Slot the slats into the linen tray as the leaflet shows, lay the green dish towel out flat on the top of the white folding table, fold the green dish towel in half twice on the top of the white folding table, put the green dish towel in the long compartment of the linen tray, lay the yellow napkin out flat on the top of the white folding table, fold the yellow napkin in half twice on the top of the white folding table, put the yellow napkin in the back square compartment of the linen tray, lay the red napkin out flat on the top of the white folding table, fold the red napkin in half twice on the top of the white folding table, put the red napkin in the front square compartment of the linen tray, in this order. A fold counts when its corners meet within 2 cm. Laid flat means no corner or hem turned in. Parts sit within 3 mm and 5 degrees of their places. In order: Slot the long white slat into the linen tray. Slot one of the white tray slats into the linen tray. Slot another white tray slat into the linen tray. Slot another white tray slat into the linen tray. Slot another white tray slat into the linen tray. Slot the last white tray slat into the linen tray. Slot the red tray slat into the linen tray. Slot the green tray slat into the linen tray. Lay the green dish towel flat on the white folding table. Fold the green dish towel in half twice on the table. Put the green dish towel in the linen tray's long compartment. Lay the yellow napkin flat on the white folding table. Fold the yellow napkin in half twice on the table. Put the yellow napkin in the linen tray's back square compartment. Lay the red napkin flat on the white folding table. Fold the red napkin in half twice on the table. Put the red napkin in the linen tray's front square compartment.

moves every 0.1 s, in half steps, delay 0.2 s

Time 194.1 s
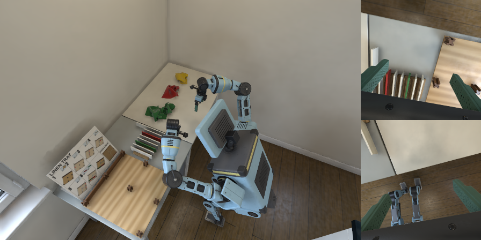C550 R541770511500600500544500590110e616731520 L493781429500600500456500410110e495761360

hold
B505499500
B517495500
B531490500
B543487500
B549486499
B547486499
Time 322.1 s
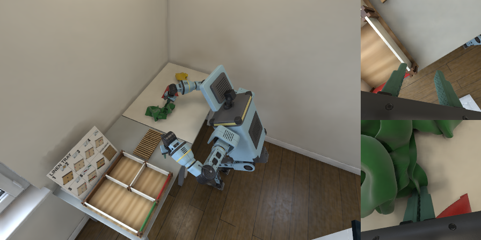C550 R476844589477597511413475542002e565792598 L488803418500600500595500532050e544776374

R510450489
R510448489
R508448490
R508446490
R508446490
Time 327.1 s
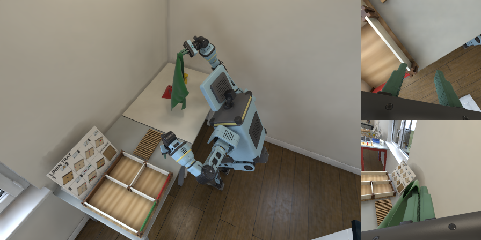C550 R497691558419518445444451567002e584745599 L488803418500600500595500532050e544776374

hold
hold
hold
hold
hold
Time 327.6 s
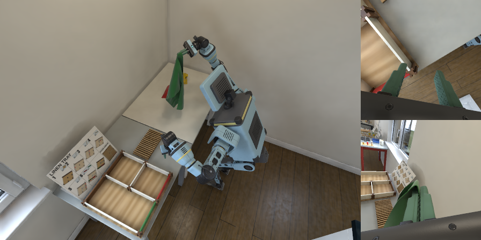C550 R497691558419518445444451567002e584745599 L488803418500600500595500532050e544776374

hold
hold
hold
hold
hold
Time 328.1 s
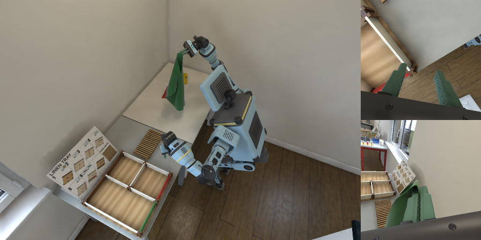C550 R497691558419518445444451567002e584745599 L488803418500600500595500532050e544776374

hold
hold
hold
hold
hold
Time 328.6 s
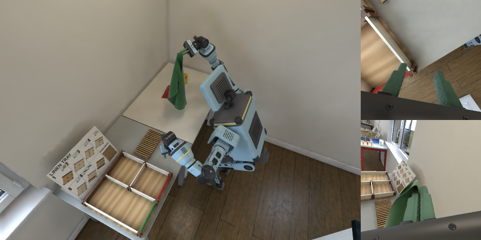C550 R497691558419518445444451567002e584745599 L488803418500600500595500532050e544776374

hold
hold
hold
hold
hold
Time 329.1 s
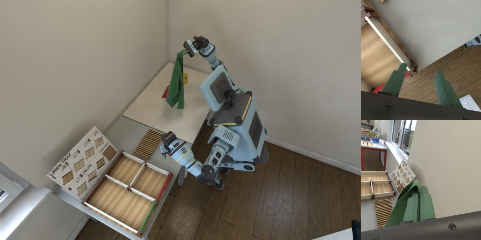C550 R497691558419518445444451567002e584745599 L488803418500600500595500532050e544776374

hold
hold
hold
hold
hold
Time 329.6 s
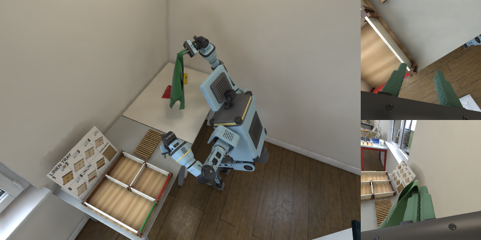C550 R497691558419518445444451567002e584745599 L488803418500600500595500532050e544776374

hold
hold
hold
hold
hold
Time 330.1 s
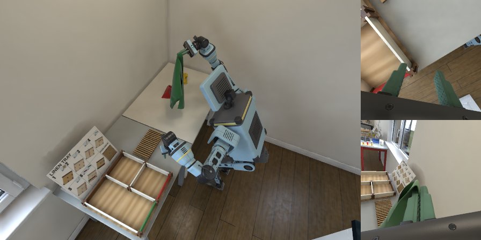C550 R497691558419518445444451567002e584745599 L488803418500600500595500532050e544776374

hold
hold
hold
hold
hold
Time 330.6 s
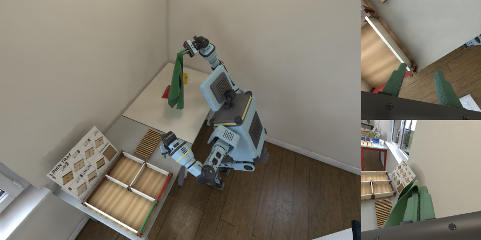C550 R497691558419518445444451567002e584745599 L488803418500600500595500532050e544776374

hold
hold
hold
hold
hold
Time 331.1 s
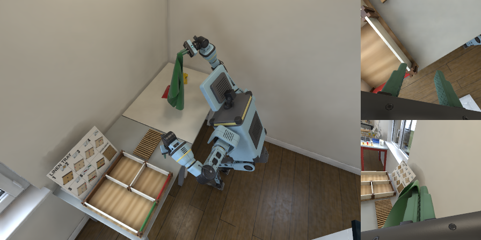C550 R497691558419518445444451567002e584745599 L488803418500600500595500532050e544776374

hold
hold
hold
hold
hold
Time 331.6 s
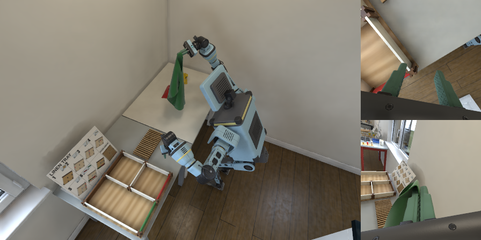C550 R497691558419518445444451567002e584745599 L488803418500600500595500532050e544776374

hold
hold
hold
hold
hold
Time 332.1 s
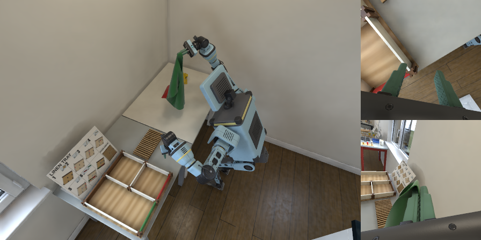C550 R497691558419518445444451567002e584745599 L488803418500600500595500532050e544776374

hold
hold
hold
hold
hold
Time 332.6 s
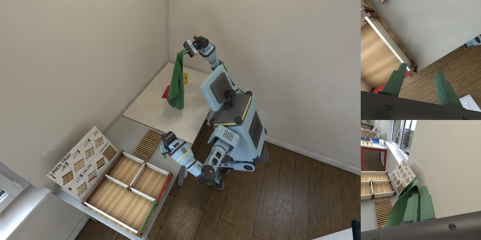C550 R497691558419518445444451567002e584745599 L488803418500600500595500532050e544776374

hold
hold
hold
hold
hold
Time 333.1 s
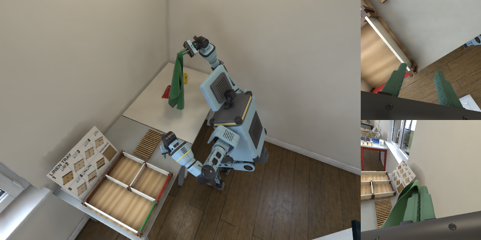C550 R497691558419518445444451567002e584745599 L488803418500600500595500532050e544776374

hold
hold
hold
hold
hold
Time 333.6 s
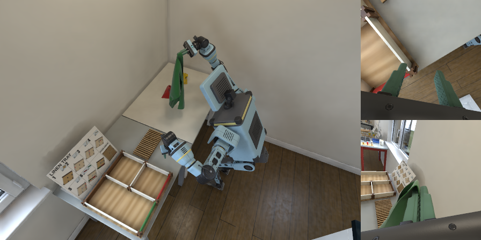C550 R497691558419518445444451567002e584745599 L488803418500600500595500532050e544776374

hold
hold
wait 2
L500502500502500499500
L498504501505500497500
L498508501510502497500e499514498
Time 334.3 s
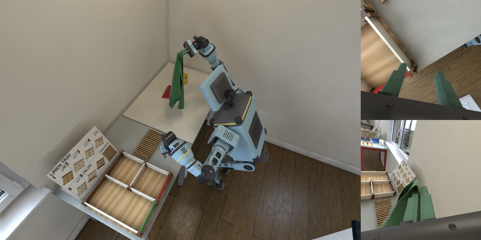C550 R497691558419518445444451567002e584745599 L488803418500600500595500532050e544776374

L498512504513502495500
L497514506515502494500e496524498
R500498500 L496518509519504493500e495530496
L494520513523506491500
L491520519525506492500
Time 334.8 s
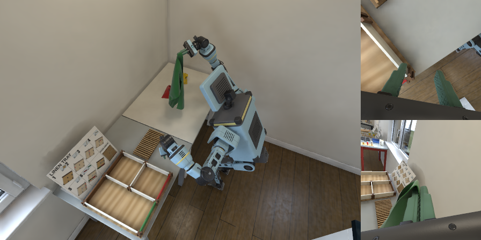C550 R497691558419518445444451567002e584745599 L487806420506599514595491529050e543782373

L491522524529508490500e484542505
L489518532532510491500
L486520540532512491500e475546512
L485516546532514491500e469546518
L483512554534516491500e466540525
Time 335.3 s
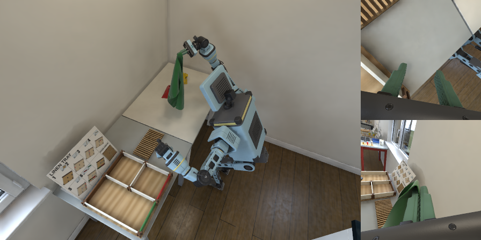C550 R497691558419518445444451567002e584744599 L484812427516590540596476516050e538793375

L482506564534518491500e462536529
Re505498501 L480502569534520494500e458530536
L480494577534520494500e455526542
L483488582532522495500e453516546
L488488583527524496500e452510549
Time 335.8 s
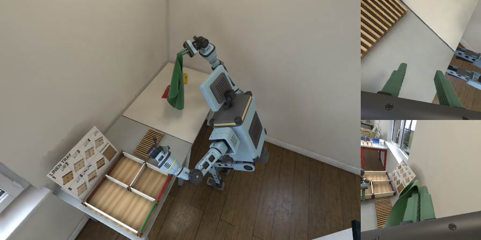C550 R497690558419518445444451567002e585744599 L479813445531572562594468489050e527803384

L494486585523526496500e452502553
L501482585519528496500e454492557
L505480583517528497500e455484558
L507478579513528499500e460480558
L507474575512526500500e464472558
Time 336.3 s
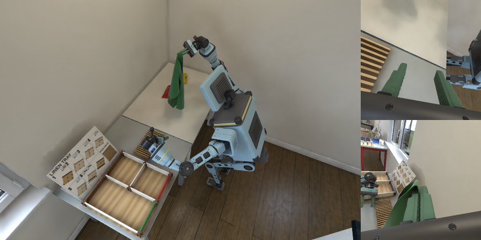C550 R497691558419518445444451567002e585744599 L477808469551557565586470459050e514802399

L508472569510524501500e470466555
L510470564507520505500e474464550
L508470558506518506500e479462547
L509470551503516505500e482460545
L508472546503514505500e488460539
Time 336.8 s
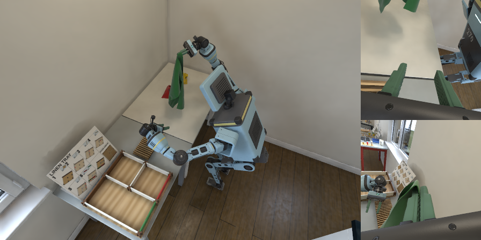C550 R497691558419518445444451567002e585744599 L479801487563553556575476438050e505793414

L507474540501512506500
L506474531501510506500e493466532
L506478526500508504500
Re498500501 L505482520500506504500e499472519
L504490514
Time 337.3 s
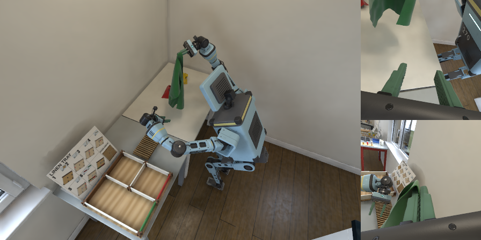C550 R497691558419518445444451567002e585744599 L481793498566556550569480430050e503783424

L502490511499502503500
L501494506
hold
L500500500
hold
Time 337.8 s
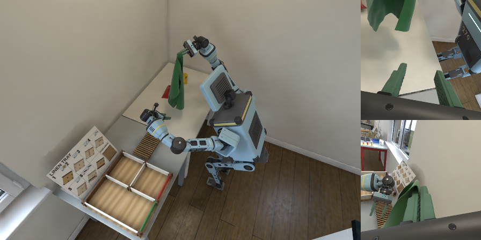C550 R497691558419518445444451567002e584744599 L482791500566557548568481429050e502781427

hold
hold
L502508515506502499504e496500509
L502516531511504496503
L503522549517506493500
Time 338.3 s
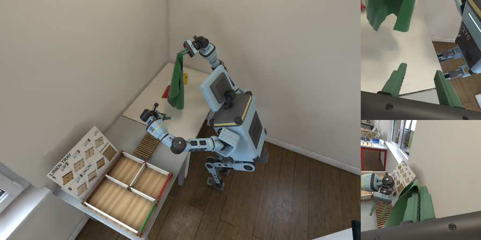C550 R497691558419518445444451567002e584744599 L482792501567556549567483428054e502781427

L507528563522508490503
L508534577525508488500
L508536581527510487500
L509532576526510489500
L510528564523506491504
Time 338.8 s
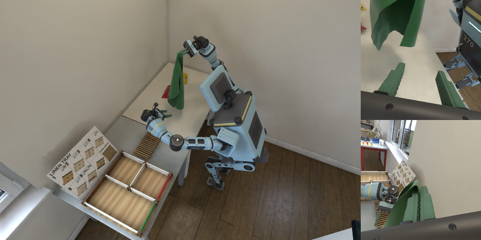C550 R497691558419518445444451567002e584744599 L483800519576538553560492420056e499790441

L508522549517504493500
L506516534510504494500
L503508517505502497500
hold
L500498500
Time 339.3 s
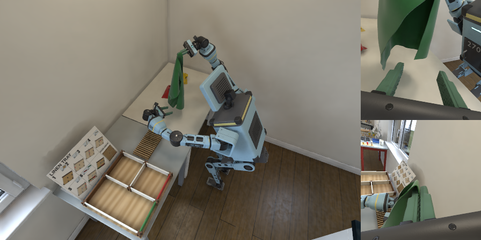C550 R497691558419518445444451567002e584744599 L485805531580526554556500417060e499797452

hold
hold
hold
hold
hold
hold
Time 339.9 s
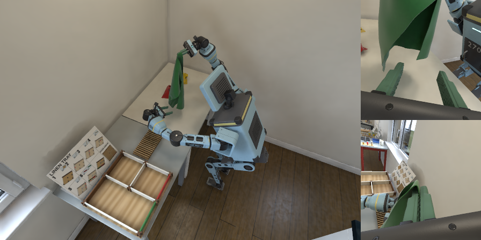C550 R497691558419518445444451567002e584744599 L485805531580526554556500417060e499797452

L513502506500496500500e499498478
L528504512500490500500
L535508512500488500500
L535508512502488499500
L533508513502490499500
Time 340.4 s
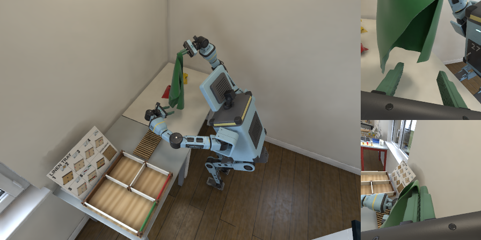C550 R497691558419518445444451567002e584744599 L490806534577526559561500420060e499798444

L530508515500492500500
L525508515
L521506513500498500500
L520506514
L519506517
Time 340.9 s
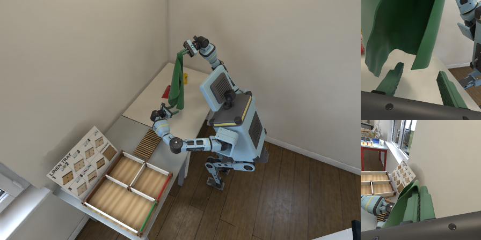C550 R497691558419518445444451567002e584744599 L498808538573526563565500424060e500800439

L520506518
L519506517
L519506517
L518504515
L511502507
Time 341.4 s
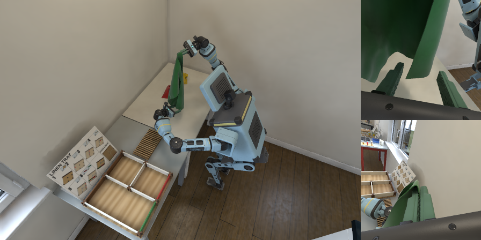C550 R497691558419518445444451567002e584744599 L503810542573526563565500424060e500801440

hold
hold
L503500505e501492502
L507500508
L508500507
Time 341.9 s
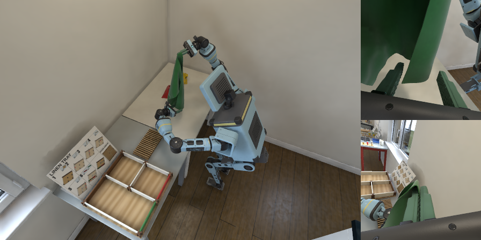C550 R497691558419518445444451567002e584744599 L505810544573526563565500424060e500801440

L507502505
L505500504
hold
hold
L500500500500500500485
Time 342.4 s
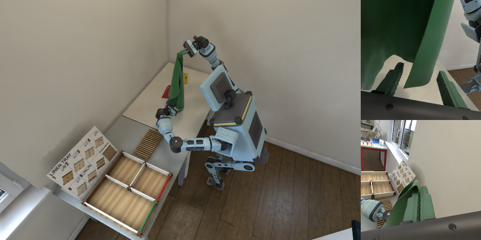C550 R497691558419518445444451567002e584744599 L506810545573526563565500424060e500801441

hold
hold
hold
L500500500500500500485
hold
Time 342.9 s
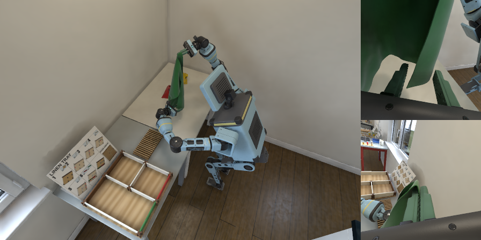C550 R497691558419518445444451567002e584744599 L506810545573526563565500424045e500801441

L500500500500500500497
hold
L500500500500500500490
L500500500500500500490
L500500500500500500497
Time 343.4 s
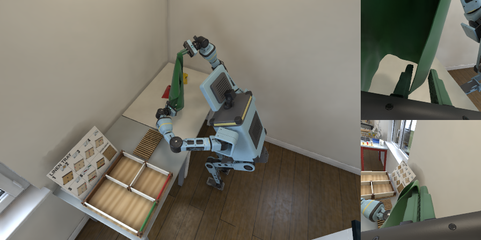C550 R497691558419518445444451567002e584744599 L506810545573526563565500424018e500801441

L500500500500500500495
hold
hold
L500500500500500500493
L500500500500500500493
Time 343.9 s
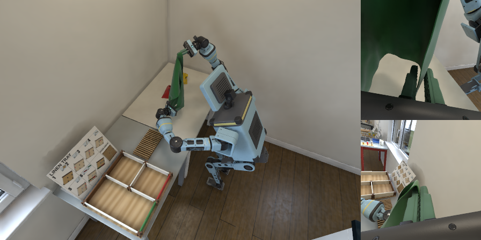C550 R497691558419518445444451567002e584744599 L506810545573526563565500424013e500801441

L500500500500500500495
hold
hold
hold
B496500500
B483500500
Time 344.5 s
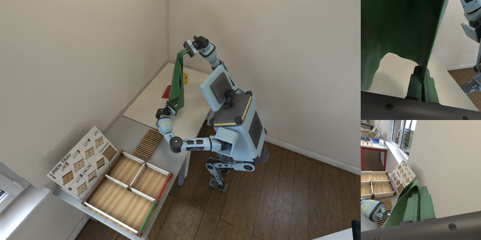C550 R497691558419518445444451567002e584744599 L506810545573526563565500424002e500801441

L503498498 B468500500
B458500500
B459500500
B469500500
B486500500
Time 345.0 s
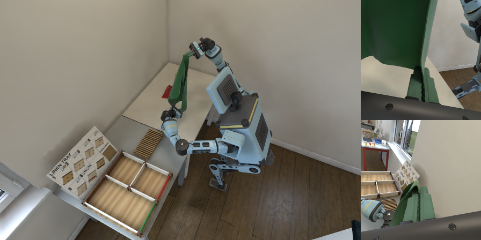C550 R513690550419518445444451567002e599744592 L522810537573526563565501424002e515800434

R488506507500500500500
hold
hold
hold
hold
